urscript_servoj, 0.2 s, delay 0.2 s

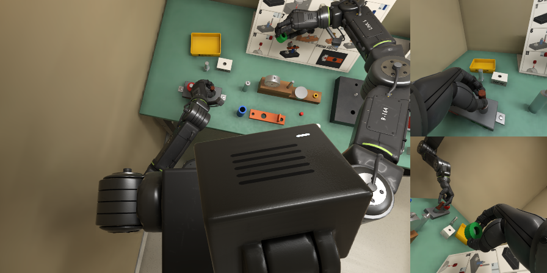R joints 71 36 -101 40 -12 77 67, 576 -208 196, 0 50 -86, 1 86 50, 28, tips 14 18 105, 19 60 105, 5 57 105, -9 36 47, -18 35 43. L joints -7 12 -35 110 -19 -54 83, 432 30 83, 26 -51 -82, -89 -46 0, 12, tips 13 -26 105, 20 -50 106, 5 -51 105, -8 -34 55, -18 -33 50. Torso joints 905. Base. Camera 119 62 1004, 15 0 -99, -2 -100 0
servoj([1.2445, 0.6307, -1.7639, 0.7015, -0.2061, 1.3369, 1.1730]) # right
rq_move(167) # right
set_thumb([0.014, 0.018, 0.105]) # right
set_index([0.019, 0.060, 0.105]) # right
set_middle([0.005, 0.057, 0.105]) # right
set_ring([-0.009, 0.036, 0.047]) # right
set_little([-0.018, 0.035, 0.043]) # right
servoj([-0.1204, 0.2141, -0.6048, 1.9266, -0.3233, -0.9449, 1.4443]) # left
rq_move(216) # left
set_thumb([0.013, -0.026, 0.105]) # left
set_index([0.020, -0.050, 0.106]) # left
set_middle([0.005, -0.051, 0.105]) # left
set_ring([-0.008, -0.034, 0.055]) # left
set_little([-0.018, -0.033, 0.050]) # left
set_torso([0.905])
set_base([0.000, 0.000, 0.0000])

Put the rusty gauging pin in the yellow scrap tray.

servoj([1.2448, 0.6316, -1.7640, 0.7034, -0.2062, 1.3360, 1.1732]) # right
rq_move(214) # right
set_thumb([0.015, 0.035, 0.100]) # right
set_index([0.018, 0.047, 0.102]) # right
set_middle([0.005, 0.053, 0.104]) # right
set_ring([-0.008, 0.035, 0.048]) # right
servoj([-0.1189, 0.2164, -0.6040, 1.9457, -0.3161, -0.9625, 1.4369]) # left
rq_move(255) # left
set_thumb([0.014, -0.040, 0.100]) # left
set_index([0.019, -0.042, 0.103]) # left
set_middle([0.005, -0.045, 0.103]) # left
set_ring([-0.008, -0.034, 0.053]) # left
set_little([-0.017, -0.033, 0.048]) # left
set_base([0.000, 0.000, -0.0001])
